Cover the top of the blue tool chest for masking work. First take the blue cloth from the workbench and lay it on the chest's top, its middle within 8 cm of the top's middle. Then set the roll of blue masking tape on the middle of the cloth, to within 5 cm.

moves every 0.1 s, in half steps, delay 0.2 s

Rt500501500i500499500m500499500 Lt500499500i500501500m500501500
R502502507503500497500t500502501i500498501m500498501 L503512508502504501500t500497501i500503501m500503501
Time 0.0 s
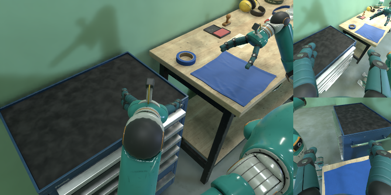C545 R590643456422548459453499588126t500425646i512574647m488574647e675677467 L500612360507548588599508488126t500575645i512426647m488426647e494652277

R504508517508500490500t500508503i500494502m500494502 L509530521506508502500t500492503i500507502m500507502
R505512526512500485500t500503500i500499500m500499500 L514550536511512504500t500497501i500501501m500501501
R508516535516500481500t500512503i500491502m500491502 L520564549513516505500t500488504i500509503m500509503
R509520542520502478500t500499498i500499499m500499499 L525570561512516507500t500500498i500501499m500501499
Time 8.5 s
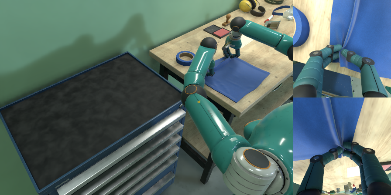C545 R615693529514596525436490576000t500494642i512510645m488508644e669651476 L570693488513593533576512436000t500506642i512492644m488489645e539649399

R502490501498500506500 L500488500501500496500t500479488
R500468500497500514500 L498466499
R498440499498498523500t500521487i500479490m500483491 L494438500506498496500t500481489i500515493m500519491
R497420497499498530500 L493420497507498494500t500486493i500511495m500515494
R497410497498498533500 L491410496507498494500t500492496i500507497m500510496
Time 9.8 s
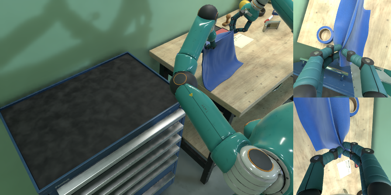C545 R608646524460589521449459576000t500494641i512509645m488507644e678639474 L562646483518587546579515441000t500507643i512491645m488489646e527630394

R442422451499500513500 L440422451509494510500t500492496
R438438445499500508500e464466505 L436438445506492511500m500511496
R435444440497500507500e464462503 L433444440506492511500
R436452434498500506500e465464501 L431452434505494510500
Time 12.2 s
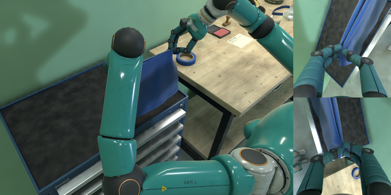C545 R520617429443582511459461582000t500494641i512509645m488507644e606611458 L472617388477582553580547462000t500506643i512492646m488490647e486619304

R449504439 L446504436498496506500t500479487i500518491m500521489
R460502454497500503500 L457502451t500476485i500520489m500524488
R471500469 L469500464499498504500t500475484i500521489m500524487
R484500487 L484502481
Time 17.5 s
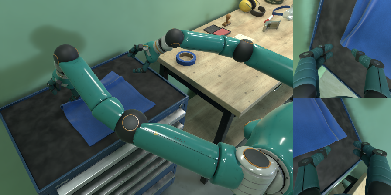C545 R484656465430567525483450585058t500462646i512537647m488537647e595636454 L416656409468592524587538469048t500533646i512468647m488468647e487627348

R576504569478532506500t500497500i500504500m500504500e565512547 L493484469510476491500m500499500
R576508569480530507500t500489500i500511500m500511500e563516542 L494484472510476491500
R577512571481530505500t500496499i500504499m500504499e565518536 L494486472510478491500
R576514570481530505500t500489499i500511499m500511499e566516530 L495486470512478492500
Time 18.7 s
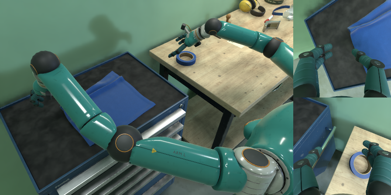C545 R535666509440570538544489589104t500439646i512560647m488560647e639647477 L413646390471591530594521526049t500533646i512467647m488467647e483625333

R558540550490516503500t500497500i500502500m500502500 L493488469512476492500
R545532539493512502500t500493500i500509499m500509499 L495490470510478491500
R535524531493510502500t500494500 L495490474509480493500
R519514516 L495492479509482495500
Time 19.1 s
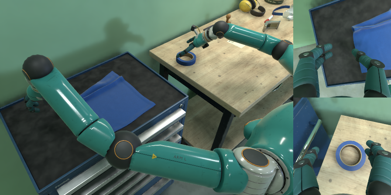C545 R548675520442572540555498584119t500431646i512568647m488568647e651651478 L411644384472590532589512543049t500533646i512467647m488467647e483625328

Rm500502500 L498494484506486496500
L497496490
L499500497501498498500
R500500500
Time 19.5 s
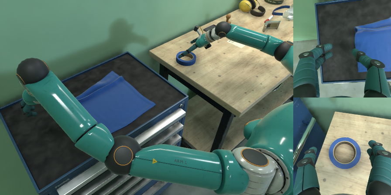C545 R552678523443572540558500582126t500425646i512573646m488574646e654652477 L411642380472590534584506554049t500533646i512467647m488467647e483624324

hold
R499502502
R496518509
R494536515
R494546515 L500500500
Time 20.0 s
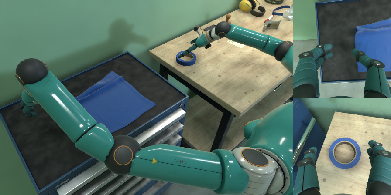C545 R552678523443572540558500582126t500425646i512573646m488574646e654652477 L411642380472590534584506554049t500533646i512467647m488467647e483624324

R494544509
R499542504502500501500
R500536500
R500522500
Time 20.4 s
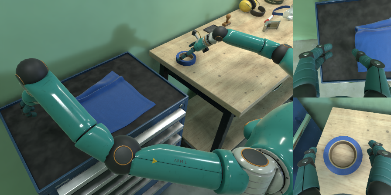C545 R551687526444572540558500582126t500425646i512573646m488574646e653656477 L411642380472590534584506554049t500533646i512467647m488467647e483624324

hold
R500500500
Rt500504499i500495500m500495500
Rt500512499i500487500m500488500
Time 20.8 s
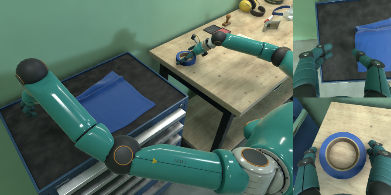C545 R551691526443572540558500582126t500425646i512573646m488574646e653659476 L411642380472590534584506554049t500533646i512467647m488467647e483624324

Rt500511500i500487500m500488500
Rt500510500i500488500m500489500
Rt500508500i500488500m500489500
Rt500505500i500488500m500494500
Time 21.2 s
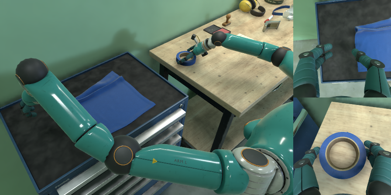C545 R551692526443572540558500582108t500436646i512561646m488562647e653659476 L411642380472590534584506554049t500533646i512467647m488467647e483624324

Rt500500502i500498501m500498501
Rt500507503i500496501m500496501
Rt500513504i500493502m500492502
Rm500492501
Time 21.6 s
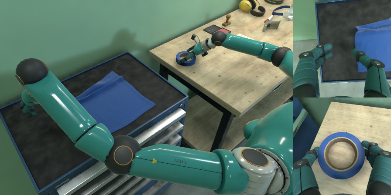C545 R551691526443572540558500582105t500435646i512556646m488559647e653659476 L411642380472590534584506554049t500533646i512467647m488467647e483624324

Rt500515501i500488501m500487501
Ri500487500
hold
R500498500e501492503
R497480497e499484504
R492456493e494478504
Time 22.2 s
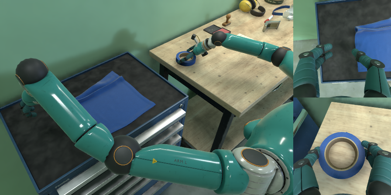C545 R551691526443572540558500582102t500438646i512555647m488558647e653659476 L411642380472590534584506554049t500533646i512467647m488467647e483624324

R487432489e490470505
R487420484
R480416475500498500500
R469422464500496500500
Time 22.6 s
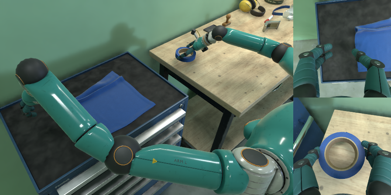C545 R549681524443572540558500582102t500438646i512555647m488558647e652654477 L411642380472590534584506554049t500533646i512467647m488467647e483624324

R456440448500494500500
R447454438500492500500
R442466430500490500500e453484494
R437474426499490502500e454486493
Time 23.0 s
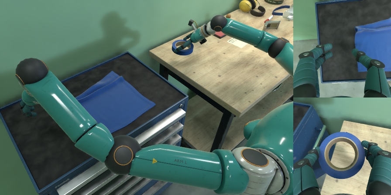C545 R541666515442572538555500584102t500438646i512555647m488558647e646648478 L411642380472590534584506554049t500533646i512467647m488467647e483624324

R434482422501490503500e446490490
R433486420501488503500e443496486
R433488418501488503500e440496483
R433494420499488502500e439496480
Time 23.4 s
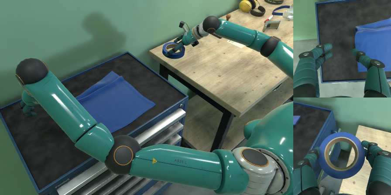C545 R527661499438571534548500588102t500438646i512555647m488558647e635645476 L411642380472590534584506554049t500533646i512467647m488467647e483624324

R433496420499488502500
R433496420501488503500
R433496420501488503500
R433500420499488502500
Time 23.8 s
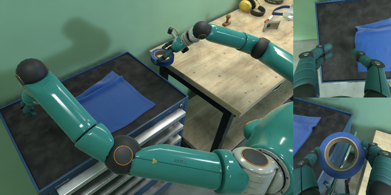C545 R512660482434570528540501592102t500438646i512555647m488558647e622645472 L411642380472590534584506554049t500533646i512467647m488467647e483624324

R433502420500490500500e439490463
R433500420502488501500
R433500420501488503500
R434504421501488503500
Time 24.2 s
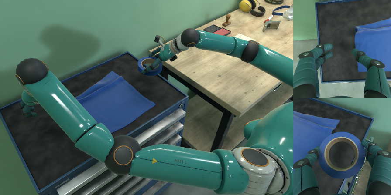C545 R497660464432569523532500595102t500438646i512555647m488558647e608644465 L411642380472590534584506554049t500533646i512467647m488467647e483624324

R439504427501490503500
R444506435499490502500e452488453
R447506443499492502500
R452506447501492503500
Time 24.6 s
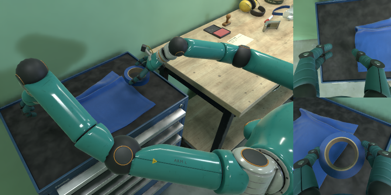C545 R483661448429569518524500597102t500438646i512555647m488558647e595643454 L411642380472590534584506554049t500533646i512467647m488467647e483624324

R456508448501492503500
R455512450499494502500
R454516452500494500500
R454522454502492501500
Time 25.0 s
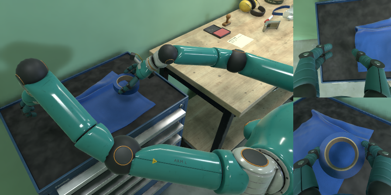C545 R472662437428568513519500598102t500438646i512555647m488558647e586641444 L411642380472590534584506554049t500533646i512467647m488467647e483624324

R455526457501494503500
R458530460499494502500
R466526467
R472518474
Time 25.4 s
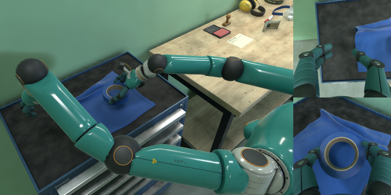C545 R462668427427567510514500599102t500438646i512555647m488558647e579641431 L411642380472590534584506554049t500533646i512467647m488467647e483624324

R484510485502498501500
hold
hold
hold
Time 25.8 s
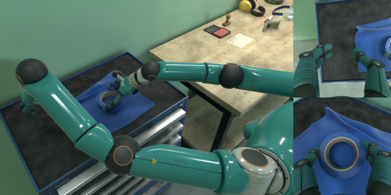C545 R457671422426567509512500599102t500438646i512555647m488558647e574640419 L410642380472590534584506554049t500533646i512467647m488467647e483624324

hold
R495500502499500502500
R491502505499502504500
R491504505500502504500
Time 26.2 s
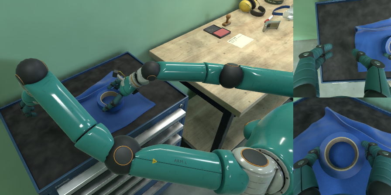C545 R457671423426567509512500599102t500438646i512555647m488558647e574640419 L411642380472590534584506554049t500533646i512467647m488467647e483624324

R491504505500500504500
R492506503500500504500
R493506502
R497508503
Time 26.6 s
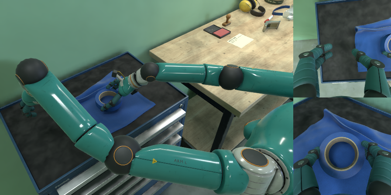C545 R455672424424565509512501599102t500438646i512555647m488558647e574641417 L411642380472590534584506554049t500533646i512467647m488467647e483624324

R497508501
R499510502
R500510500
R500510500
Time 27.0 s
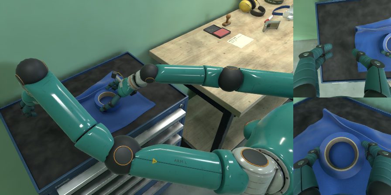C545 R454674424424564509512500599102t500438646i512555647m488558647e574641415 L411642380472590534584506554049t500533646i512467647m488467647e483624324

R500512500
R500512500
R500500500
hold
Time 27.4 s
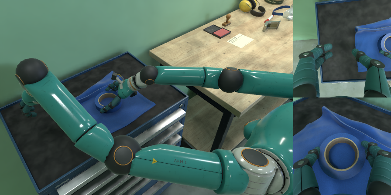C545 R454676424424564509512500599102t500438646i512555647m488558647e573642415 L411642380472590534584506554049t500533646i512467647m488467647e483624324

R500500500
hold
hold
hold
Rt500512502i500491501m500490501
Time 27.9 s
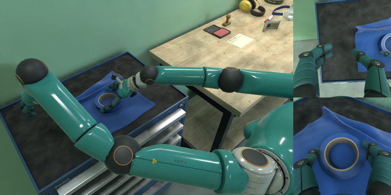C545 R454676424424564509512500599102t500438646i512555647m488558647e573642415 L411642380472590534584506554049t500533646i512467647m488467647e483624324

Rt500505501i500496501m500496501
Rt500499500i500501500m500501500
Rt500498500i500502500m500502500
Rt500497500i500503500m500503500
Rt500496500i500504500m500504500
Rt500493500i500513500m500509500
Ri500511500
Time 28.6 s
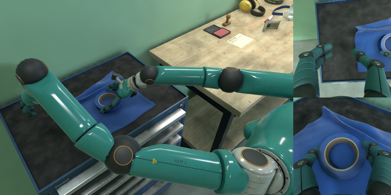C545 R454676424424564509513500599107t500435646i512558647m488560647e573642415 L411642380472590534584506554049t500533646i512467647m488467647e483624324

Rt500498500
hold
R500498500m500501500
R503484499
R504464500t500499500i500501500m500501500
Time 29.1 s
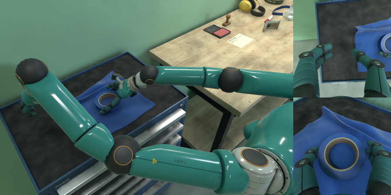C545 R454676424424564509513500599123t500429646i512570647m488569647e573642415 L411642380472590534584506554049t500533646i512467647m488467647e483624324

R513450501
R519442501499502497500
R533446504498502493500
R546448503499500491500t500499500
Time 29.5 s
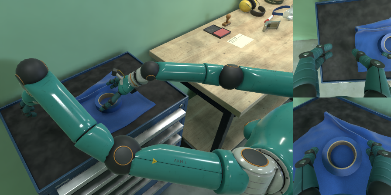C545 R456669424424564509513500599125t500429646i512571647m488571647e574640419 L411642380472590534584506554049t500533646i512467647m488467647e483624324

R562456507499502487500
R572458507498502484500
R579460507497502481500e529476557
R581462508497504480500
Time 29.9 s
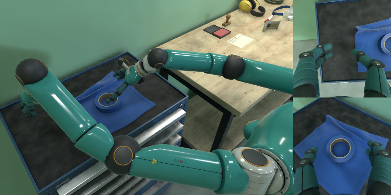C545 R465658425428569510514500599126t500428646i512571647m488571647e578637430 L411642380472590534584506554049t500533646i512467647m488467647e483624324

R577466506497504480500
R571470506497502481500
R556476505498500484500
R542482503498500489500
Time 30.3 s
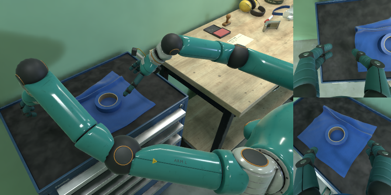C545 R482650426438578510517500599126t500427646i512571647m488571647e584632441 L411642380472590534584506554049t500533646i512467647m488467647e483624324

R523490501498502493500
hold
R500500500
hold
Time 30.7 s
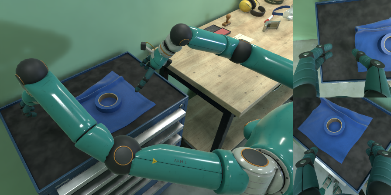C545 R492646427444582510517500598126t500427646i512571647m488571647e587630444 L411642380472590534584506554049t500533646i512467647m488467647e483624324

hold
hold
hold
hold
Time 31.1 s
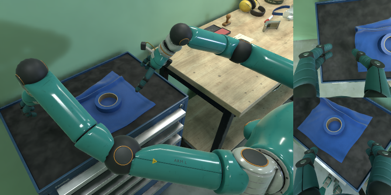C545 R492646427445583510518500598126t500427646i512571647m488571647e587630444 L411642380472590534584506554049t500533646i512467647m488467647e483624324

hold
hold
hold
hold
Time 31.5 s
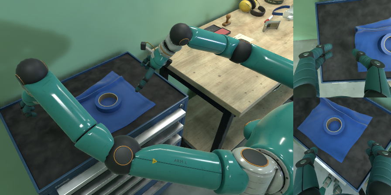C545 R492646427445583510518500598126t500427646i512571647m488571647e587630444 L411642380472590534584506554049t500533646i512467647m488467647e483624324

hold
hold
hold
hold
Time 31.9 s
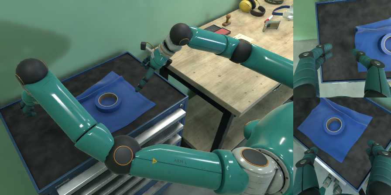C545 R492646427445583510518500598126t500427646i512571647m488571647e587630444 L411642380472590534584506554049t500533646i512467647m488467647e483624324

done
